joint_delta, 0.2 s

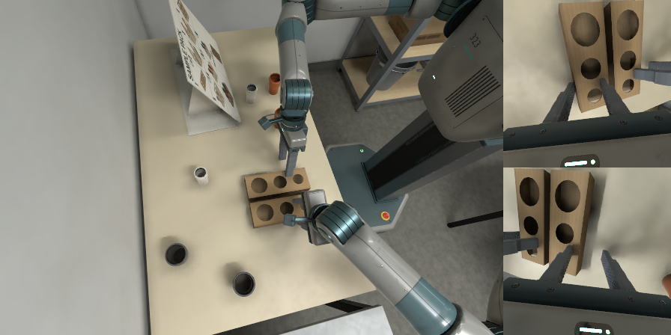R joints 78 19 -88 101 -98 72 -102, 560 64 37, -1 32 -95, 4 -95 -32, 63. L joints 73 54 -82 112 -91 73 -122, 551 222 39, 1 -32 -95, 3 -95 32, 54. Torso joints 659. Camera 765 365 779, -12 -38 -92, -99 15 6

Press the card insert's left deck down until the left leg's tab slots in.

R507498498504501510507506 L504501500500502507500507
